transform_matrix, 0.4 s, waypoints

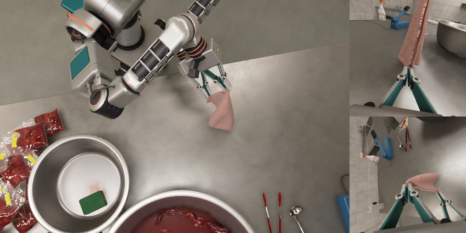R 705 -204 310, 70 1 -72, -58 -58 -57, 2. L 650 -188 99, 82 -32 -47, -37 -93 0, 2. Camera 748 -588 1219, -14 21 -97, 83 55 0
right matrix: 0.416 -0.583 0.698 0.705 -0.818 -0.576 0.006 -0.204 0.398 -0.573 -0.717 0.310; gripper: 0.002
left matrix: 0.437 -0.369 0.820 0.650 -0.176 -0.929 -0.325 -0.188 0.882 -0.002 -0.471 0.099; gripper: 0.002

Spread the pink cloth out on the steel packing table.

right matrix: 0.415 -0.584 0.698 0.704 -0.819 -0.574 0.006 -0.204 0.397 -0.574 -0.716 0.311; gripper: 0.000
left matrix: 0.432 -0.377 0.819 0.650 -0.176 -0.926 -0.333 -0.188 0.885 0.000 -0.466 0.099; gripper: 0.000
